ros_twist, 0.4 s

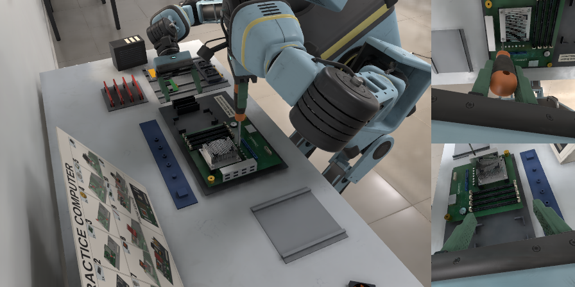R 397 -137 130, 0 82 -57, 100 1 0, 90. L 330 101 242, 0 0 -100, -27 -96 0, 31. Base. Camera 659 735 732, -29 -69 -66, -92 40 -2

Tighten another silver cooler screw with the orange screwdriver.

right_twist: {linear: {x: 0.000, y: 0.000, z: 0.000}, angular: {x: 0.00, y: 0.00, z: 0.00}}
right_gripper: {position: 0.090}
left_twist: {linear: {x: 0.001, y: -0.071, z: 0.044}, angular: {x: 0.00, y: 0.00, z: 0.00}}
left_gripper: {position: 0.000}
cmd_vel: {linear: {x: 0.000, y: 0.000}, angular: {z: 0.000}}
